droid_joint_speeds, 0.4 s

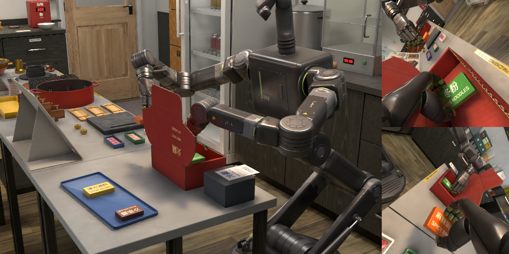R joints 54 58 -21 104 100 -92 -60, 468 -290 895, 22 1 -98, -1 100 0, 51, tips 15 13 124, 21 79 125, 4 79 126, -12 75 121, -27 74 109. L joints 84 31 -78 103 81 -58 -25, 493 -3 815, 22 1 -98, -1 100 0, 51, tips 15 -13 124, 21 -78 125, 4 -79 125, -12 -78 121, -27 -74 109. Torso joints 184. Base. Camera 1256 1356 1443, -48 -82 -31, -86 51 -1

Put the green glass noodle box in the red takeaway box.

[0.00, 0.00, 0.00, 0.00, 0.00, 0.00, 0.00, 0.63, 0.000, 0.000, 0.000, 0.000, 0.000, 0.000, 0.002, -0.003, 0.000, -0.001, 0.002, -0.001, 0.000, 0.000, 0.000, -0.13, 0.01, -0.05, -0.04, -0.10, 0.10, -0.06, 0.63, 0.000, 0.000, 0.000, 0.000, 0.000, 0.000, 0.000, 0.000, 0.000, 0.000, 0.000, 0.000, 0.000, 0.000, 0.000, 0.000, 0.000, 0.000, 0.000]
